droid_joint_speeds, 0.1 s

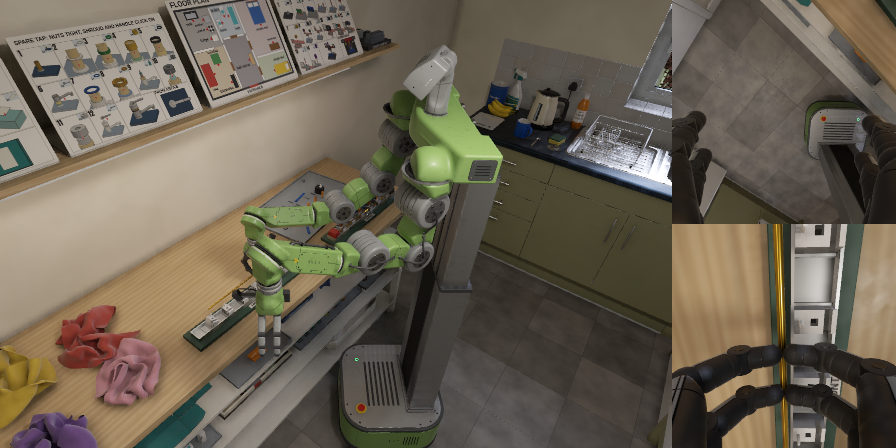R joints -21 23 23 54 134 125 16, 571 -14 929, 1 -3 -100, -78 63 -3, 0, tips 18 -9 130, 18 8 130, -18 8 130, -18 -8 131. L joints 29 2 95 21 73 -162 133, 480 423 1146, 0 0 -100, 0 -100 0, 126, tips 18 74 147, 18 -74 147, -18 -74 147, -18 74 147. Torso joints 816. Base. Camera 390 1189 2068, -6 -80 -60, -100 4 5

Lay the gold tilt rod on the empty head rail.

[-0.30, 0.68, -0.49, -0.52, 0.29, -0.46, 0.60, 1.00, 0.000, 0.000, 0.000, 0.000, 0.000, 0.000, 0.000, 0.000, 0.000, 0.000, 0.000, 0.000, 0.00, -0.01, 0.02, 0.00, 0.00, 0.00, 0.01, 0.00, 0.000, 0.000, 0.000, 0.000, 0.000, 0.000, 0.000, 0.000, 0.000, 0.000, 0.000, 0.000, 0.000, 0.000, 0.000, 0.00]
